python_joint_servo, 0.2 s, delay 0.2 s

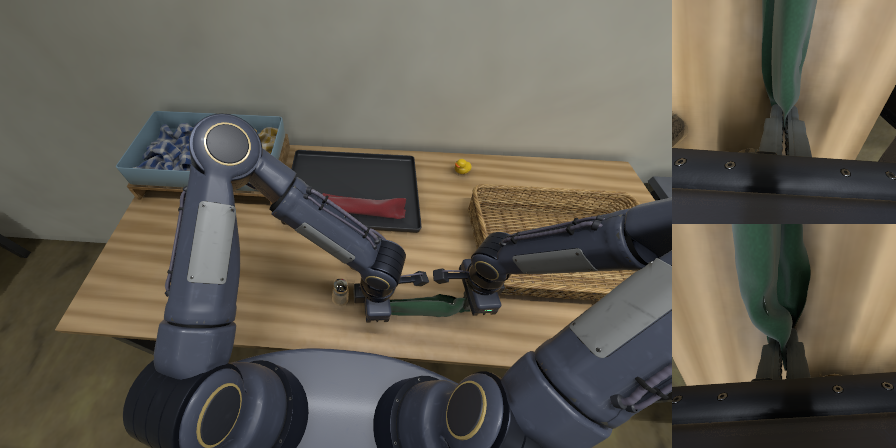R joints 21 30 9 131 -68 33 -47, 326 -287 17, -1 -12 -99, 99 11 -2, 4. L joints -11 66 42 116 -74 57 22, 293 -57 16, 0 0 -100, -99 -12 0, 3. Torso joints 568. Base. Head 5 55. Camera 45 5 711, 57 5 -82, 9 -100 0
right.servo_j([0.363, 0.519, 0.156, 2.280, -1.195, 0.580, -0.815])
right.gripper.move(0.004)
left.servo_j([-0.185, 1.145, 0.733, 2.020, -1.290, 0.991, 0.392])
left.gripper.move(0.003)
torso.move(0.568)
base.move(0.000, 0.000, 0.000)
head.move(0.086, 0.960)

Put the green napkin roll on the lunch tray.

right.servo_j([0.381, 0.429, 0.212, 2.283, -1.067, 0.639, -0.934])
left.servo_j([-0.179, 1.086, 0.781, 2.025, -1.217, 1.028, 0.354])
left.gripper.move(0.004)
head.move(0.087, 0.960)
